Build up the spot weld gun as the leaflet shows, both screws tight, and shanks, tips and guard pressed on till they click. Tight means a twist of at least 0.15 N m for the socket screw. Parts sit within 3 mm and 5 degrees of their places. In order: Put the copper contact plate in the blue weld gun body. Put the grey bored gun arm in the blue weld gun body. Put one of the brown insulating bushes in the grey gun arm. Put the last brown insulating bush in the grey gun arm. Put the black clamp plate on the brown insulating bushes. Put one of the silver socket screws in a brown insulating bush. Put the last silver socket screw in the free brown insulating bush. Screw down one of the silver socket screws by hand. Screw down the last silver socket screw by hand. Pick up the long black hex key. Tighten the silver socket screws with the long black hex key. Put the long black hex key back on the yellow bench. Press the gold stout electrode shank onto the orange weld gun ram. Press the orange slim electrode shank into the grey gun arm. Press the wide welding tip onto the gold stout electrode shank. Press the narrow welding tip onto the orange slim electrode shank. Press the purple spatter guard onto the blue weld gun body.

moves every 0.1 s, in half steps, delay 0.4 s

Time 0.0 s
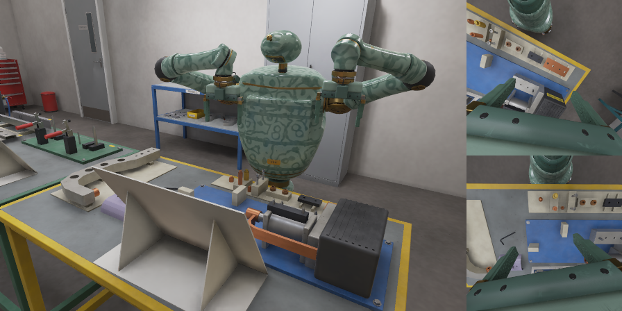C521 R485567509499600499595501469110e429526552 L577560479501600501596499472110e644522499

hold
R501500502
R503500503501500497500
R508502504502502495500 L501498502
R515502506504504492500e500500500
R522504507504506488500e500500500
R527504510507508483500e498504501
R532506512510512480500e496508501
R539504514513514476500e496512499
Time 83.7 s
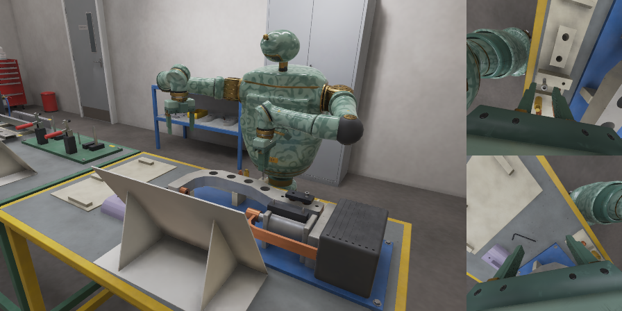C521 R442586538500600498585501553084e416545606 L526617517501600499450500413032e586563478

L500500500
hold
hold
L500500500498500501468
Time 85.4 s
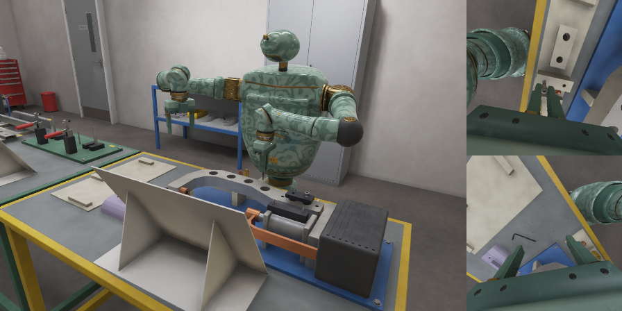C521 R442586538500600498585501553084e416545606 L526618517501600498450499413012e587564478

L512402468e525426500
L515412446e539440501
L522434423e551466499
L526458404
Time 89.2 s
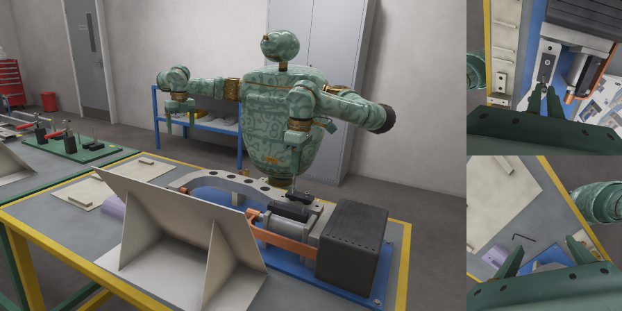C521 R442586538500600498585501553084e416545606 L543591452501600498450499413012e608553476

L503536501
L502530499
L500522500
L501516502
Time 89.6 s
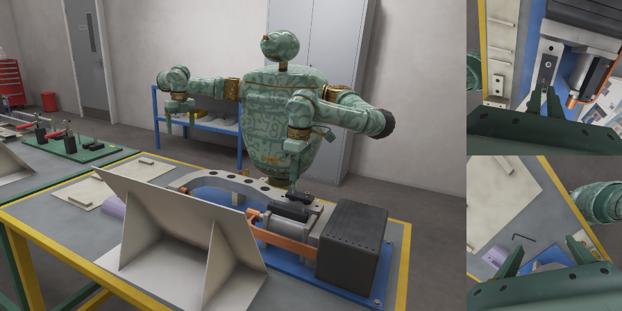C521 R442586538500600498585501553084e416545606 L543597452501600498450499413012e609558476

L500510500
L500506500
hold
L500500500
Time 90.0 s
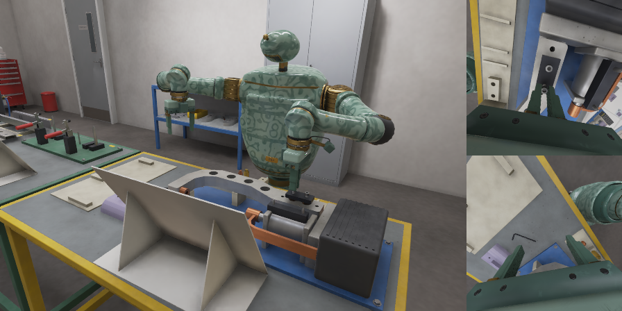C521 R442586538500600498585501553084e416545606 L543604452501600498450499413012e609562476

hold
hold
L500498500500500500515
hold
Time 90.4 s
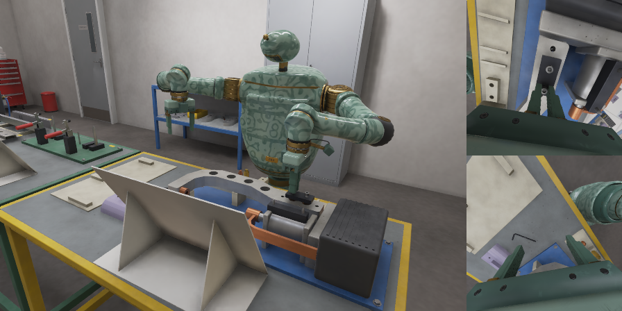C521 R443586539500600498585501553084e416545606 L543606452501600498450499413012e609563476

hold
hold
hold
hold
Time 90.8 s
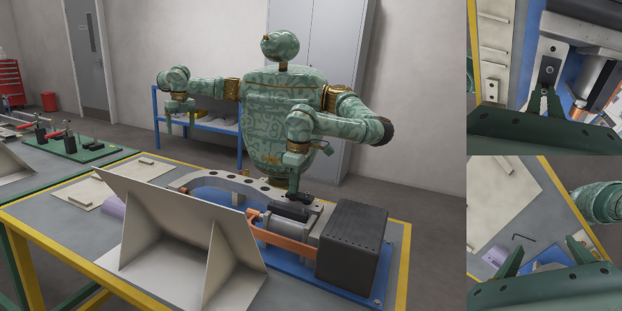C521 R443586539500600498585501553084e416545606 L543606452501600498450499413026e609563476

L500500500500476500500
L500500500500432500500
L500498500500400500500e503482497
L501498502500388500500
L501500502500388500500
L500498500500388500500
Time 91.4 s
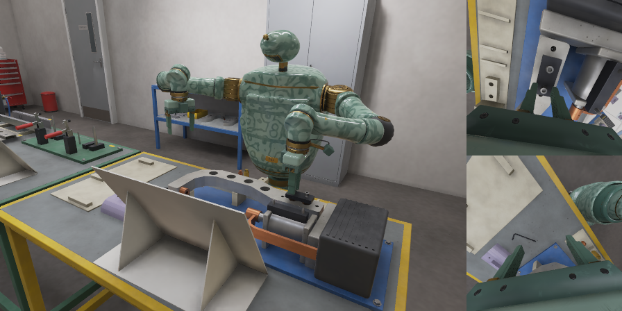C521 R442586538500600498585501553084e416545606 L543606452501600498456499410027e609563476

L501498502500388500500
L501498502501388502500
L500498500501388502500
L502498499500388500500
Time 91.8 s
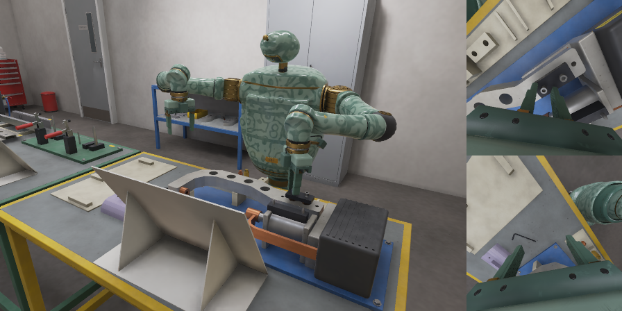C521 R442586538500600498585501553084e416546606 L543606452502600499530499405027e610558476

L501498502500388500500
L501498502500388500500
L501498502500386500500
L500498500500388500500
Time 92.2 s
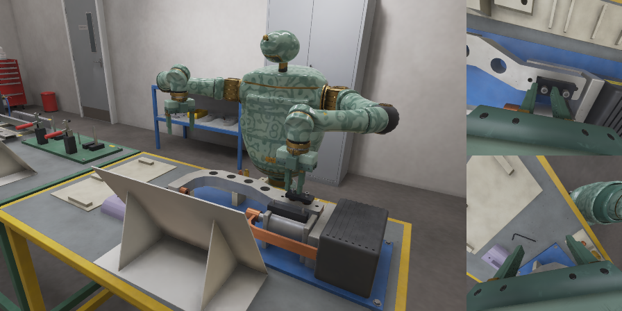C521 R442586538500600498585501553084e416546606 L542606452501600501590499457027e611552476

L500496500500412500500
L500496500500456500500
hold
hold
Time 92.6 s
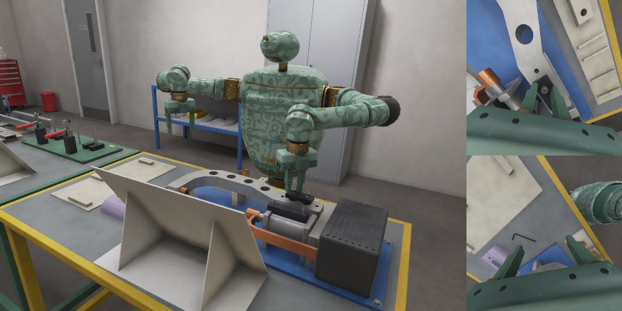C521 R442586538500600498585501553084e416546606 L542606452501600502593499538027e610546476

L503500501500500500473
hold
hold
hold
